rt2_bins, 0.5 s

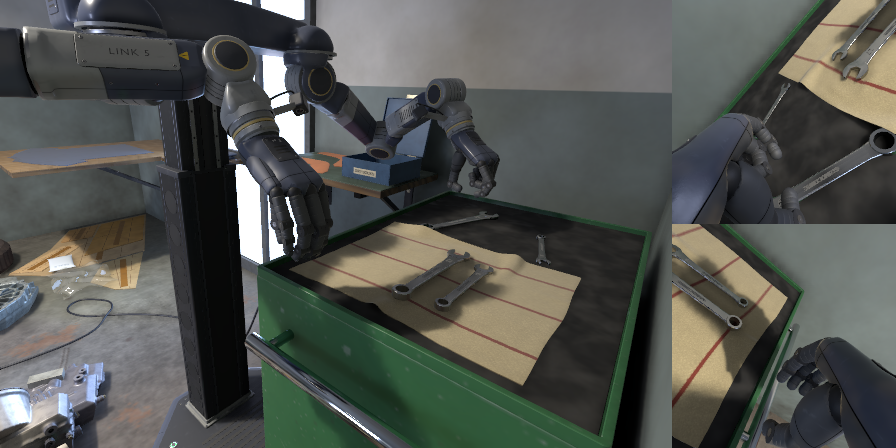R 438 -166 1042, 0 0 -100, 100 0 0, 42, tips 15 18 124, 21 75 125, 4 75 125, -13 75 122, -28 78 110. L 483 294 1024, 0 0 -100, -96 30 0, 20, tips 17 -22 107, 17 -71 108, 6 -44 74, -10 -40 66, -21 -39 59. Base. Camera 771 -475 1233, -61 71 -34, 75 66 3

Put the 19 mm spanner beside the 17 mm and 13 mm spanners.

0 128 128 128 128 128 128 143 128 128 128 128 128 128 128 128 128 128 128 128 128 128 128 126 127 116 128 128 128 199 128 128 128 128 128 128 128 128 128 128 128 128 128 128 128 128 128 128
